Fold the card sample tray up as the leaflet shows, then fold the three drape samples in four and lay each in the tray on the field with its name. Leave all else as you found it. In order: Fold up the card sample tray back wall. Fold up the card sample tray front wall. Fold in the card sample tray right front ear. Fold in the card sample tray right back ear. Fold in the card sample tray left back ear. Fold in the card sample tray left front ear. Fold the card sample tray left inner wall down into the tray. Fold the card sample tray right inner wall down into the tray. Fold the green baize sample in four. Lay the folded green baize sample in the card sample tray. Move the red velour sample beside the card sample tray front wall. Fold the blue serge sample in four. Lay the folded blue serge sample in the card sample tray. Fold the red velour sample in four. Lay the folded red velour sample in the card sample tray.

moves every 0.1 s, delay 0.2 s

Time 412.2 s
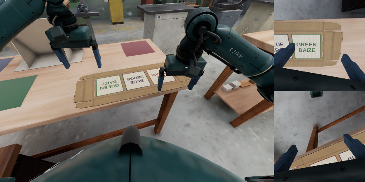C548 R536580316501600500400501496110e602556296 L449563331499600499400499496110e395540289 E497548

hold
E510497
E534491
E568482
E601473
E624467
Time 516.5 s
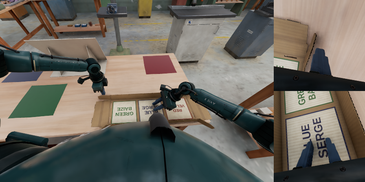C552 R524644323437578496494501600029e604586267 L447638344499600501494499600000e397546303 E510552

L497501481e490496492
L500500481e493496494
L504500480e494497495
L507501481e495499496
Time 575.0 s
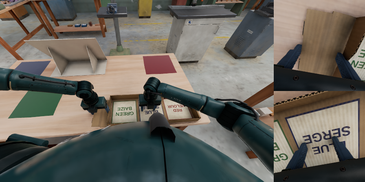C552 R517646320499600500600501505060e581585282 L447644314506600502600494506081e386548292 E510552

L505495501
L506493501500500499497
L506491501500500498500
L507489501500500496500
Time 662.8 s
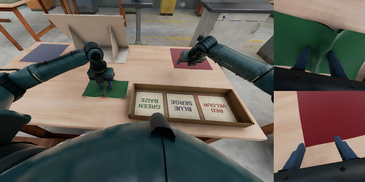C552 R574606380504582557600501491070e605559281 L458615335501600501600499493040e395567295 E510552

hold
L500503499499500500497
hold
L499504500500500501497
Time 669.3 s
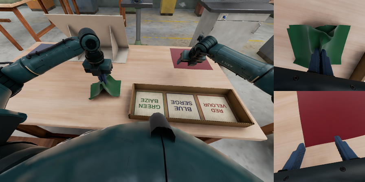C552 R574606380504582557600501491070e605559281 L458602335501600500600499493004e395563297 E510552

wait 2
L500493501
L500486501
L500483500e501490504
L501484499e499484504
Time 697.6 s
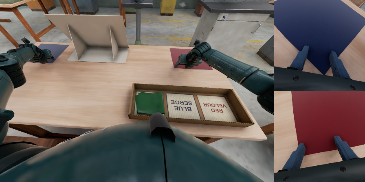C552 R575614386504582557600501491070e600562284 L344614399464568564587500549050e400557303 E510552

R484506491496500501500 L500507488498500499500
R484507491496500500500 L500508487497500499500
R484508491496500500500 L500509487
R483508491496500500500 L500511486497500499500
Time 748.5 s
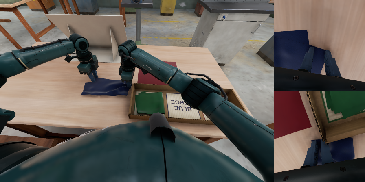C552 R490616340498600501484500401009e549570294 L438615354499600500519500598025e391554296 E510552

hold
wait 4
L500504500500500501497
L500505500
L499505500499500500497
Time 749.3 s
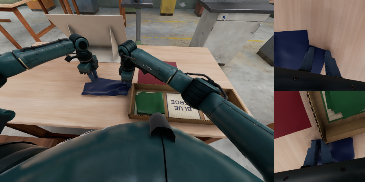C552 R490616340498600501484500401009e549570294 L438615354499600500519500598025e391554296 E510552

hold
L499505499500500500497
hold
L500505499500500501497
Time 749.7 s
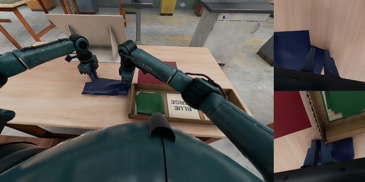C552 R490616340498600501484500401009e549570294 L438615354499600499519501598020e391554296 E510552

hold
L499505500499500500497
hold
L499505500500500500497
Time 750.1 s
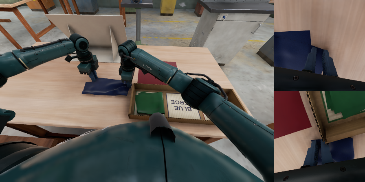C552 R490616340498600501484500401009e549570294 L438615354499600500519500598015e391554296 E510552

hold
L499505499500500500497
hold
L500505500500500501497
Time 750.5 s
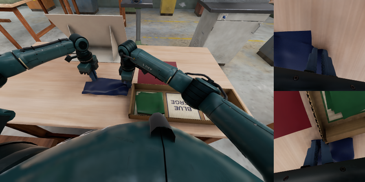C552 R490616340498600501484500401009e549570294 L438615354499600500519500598011e391554296 E510552

hold
hold
hold
hold
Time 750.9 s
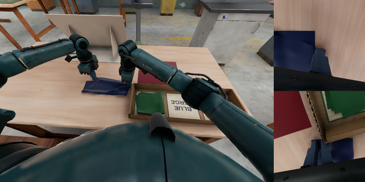C552 R490616340498600501484500401009e549570294 L438615354499600500519500598000e391554296 E510552

hold
L499504500
hold
L500505500
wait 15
L500504500
hold
hold
L500505500
hold
hold
hold
hold
hold
hold
hold
hold
hold
hold
hold
hold
hold
hold
R500502501499500500505 L499498500
L498493500500501499500
L499488501
R501501500 L498486501501500499500
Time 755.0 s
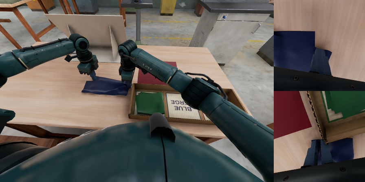C552 R490616340498600500484500401009e549570294 L438614353499600500520500598000e391554296 E510552

R501496500 L494486504501498499500
R501491500500501499500 L488487506500496497500
R500487501500501499505 L485487507499495496500
R499485500500500499505 L484487506499495496500
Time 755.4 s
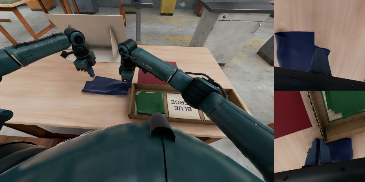C552 R490615340498600500484500401004e549569294 L436608354501600501518499598000e389552295 E510552

R498484498500497500505 L484486506499496496500
R500501500500500500490 L501501500500500500500
hold
L507506498
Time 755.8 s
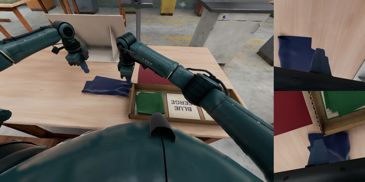C552 R489609340499600500485500401000e548566295 L429603357506600500512499599000e387550293 E510552

hold
hold
R500493501500499502540 L502500500500508500540
R499486503501497505540 L505500500501516501540
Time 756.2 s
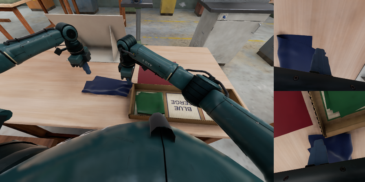C552 R490611340499600500483500401000e549567295 L432605356505600500514499599000e388551294 E510552

R499483504501496506540 L507499500501519501540
R500485504501497506540 L507499500500519501536
R499485504501497505538 L506500500500519500500
R499485504501497505500 L506500499501519500500
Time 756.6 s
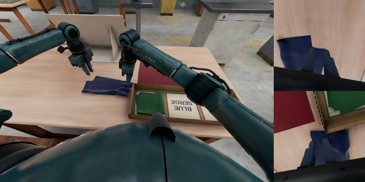C552 R490606341492600501487500401023e550566295 L434605356504600500534499594024e389551294 E510552

R500490508 L506500499501519501500
R502496513500499502500 L506499500501520501500
R502499516 L506499500500520501500
R502499517 L506499500500519500500
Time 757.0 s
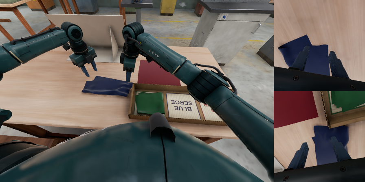C552 R489601344487599502490500400056e552564296 L436604356503600500559499581046e390551296 E510552

R502498516 L507499500501519500500
R503499516 L506499500501519500500
R503499516 L506500500501519501500e503495504
R503499515 L506500501500519501500e504497504
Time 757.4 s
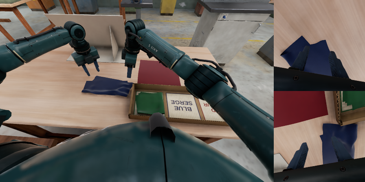C552 R490600351486599501491500400056e549560297 L439604355502600500579498561046e392552297 E510552

R502499510 L507499501500519501500e504498504
L506500500500519500500
L506500499501519500500
L506500499501519500500
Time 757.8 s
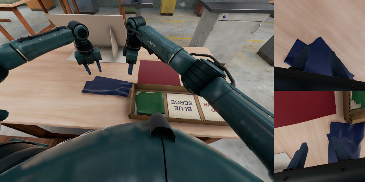C552 R491600356486599501491500400056e545555297 L442603356501600500593499537046e393550299 E510552

L505503500501517501500
L504506500500515500500
L504509500500515500500
L504509500500514500500
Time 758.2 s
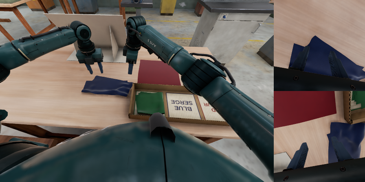C552 R491600356486599501490500400056e545556297 L444604355500600501599500511046e394550299 E510552

L505508500500514500500
L504508501500514500500
L504508501500514500500
L503508500500513500500
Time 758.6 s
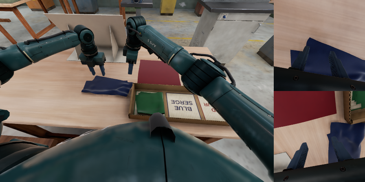C552 R491600356486599501490500400056e545556297 L445608355501600501599499490046e395552300 E510552

L502505500500509500500
L501502500
hold
hold
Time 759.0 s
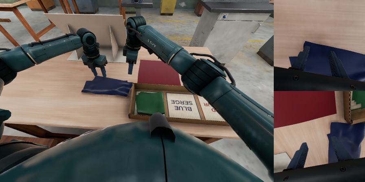C552 R491600356486599501490500400056e545556297 L446610356501600500597499474046e396553301 E510552

L501503501
L502506501
L502507502500499500500
L501506502
L500504501
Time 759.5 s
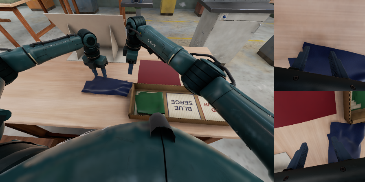C552 R491600356486599501490500400056e545556297 L447611356501600500597499475046e397553301 E510552

hold
hold
hold
L500502501500500499500
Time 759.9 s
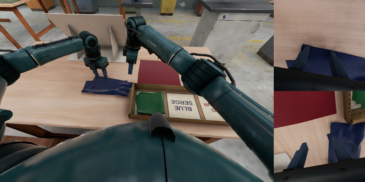C552 R491600356486599501490500400056e545556297 L447613356501600500597499475046e397554301 E510552

L500505501
L499507501
L500506500
L500506500
L500505500
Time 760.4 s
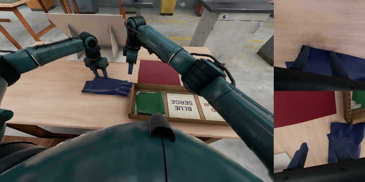C552 R491600356486599501490500400056e545556298 L447614357502600501597498475046e397555301 E510552

hold
L500504500
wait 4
L500504500500500500497
hold
L499503500500500500497
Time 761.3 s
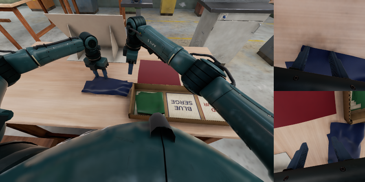C552 R491600356486599501490500400056e545556298 L447614357502600501597499476046e397555301 E510552

hold
L500504500500500500497
hold
L500504500500500500497
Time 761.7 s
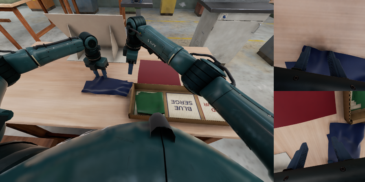C552 R491600356486599501490500400056e545556298 L447614357502600501597498476041e397555301 E510552

hold
L500504500500501500497
hold
L500504499500500500497
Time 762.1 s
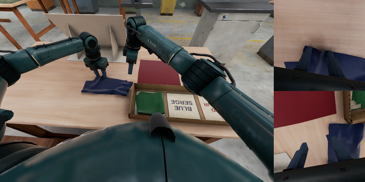C552 R491600356486599502490500400056e545556298 L447614357502600501597498476036e397555301 E510552

hold
L499504499500500500497
hold
L499504500499500500497
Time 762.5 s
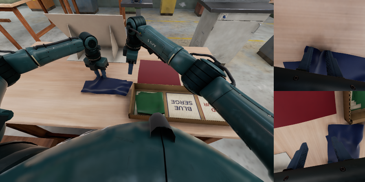C552 R491600356486599501490500400056e545556298 L447614357502600501597498475030e397555301 E510552

hold
hold
hold
hold
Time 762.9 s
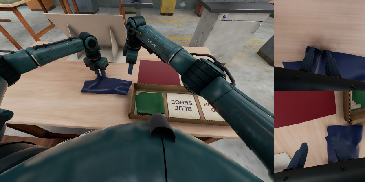C552 R491600356486599501490500400056e545556298 L447614357502600501597498475025e397555301 E510552

hold
L500504499500500500505
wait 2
L499504500500500500497
hold
L499504500500500500497
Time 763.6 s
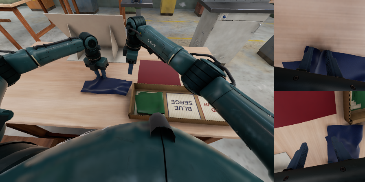C552 R491600356486599501490500400056e545556298 L447614357502600501597498475029e397555301 E510552

L500504500500500500490
hold
L500504499499500500509
hold
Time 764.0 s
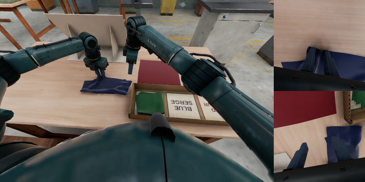C552 R491600356486599501490500400056e545556298 L447614357502600501597498475017e397555301 E510552

hold
hold
hold
L499503500500500500497
hold
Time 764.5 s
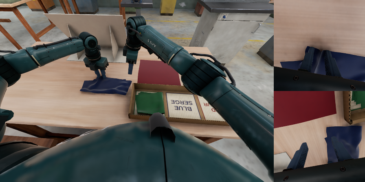C552 R491600356486599501490500400056e545556298 L447614357502600501597498476025e397555301 E510552

L500503499500500500497
hold
L500503499500501500497
hold
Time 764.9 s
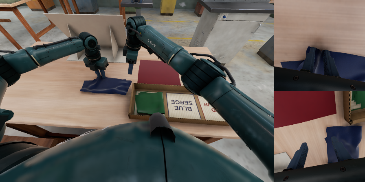C552 R491600356486599501490500400056e545556298 L447614357502600501597498476020e397555301 E510552

L500503500500500500497
hold
L500503500500500500497
hold
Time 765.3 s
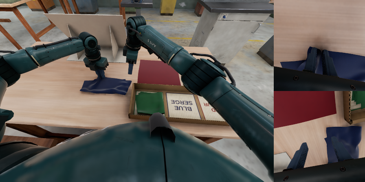C552 R491600356486599501490500400056e545556298 L447614357502600501597498475015e397555301 E510552

L500503500499500500497
hold
L499502500500500500497
hold
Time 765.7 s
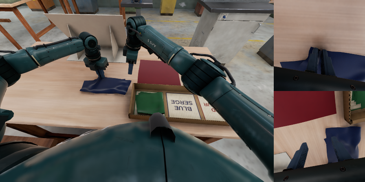C552 R491600356486599501490500400056e545556298 L447614357502600500597498475009e397555301 E510552

L500503499500500500497
L500503499
hold
L500503500500500500507
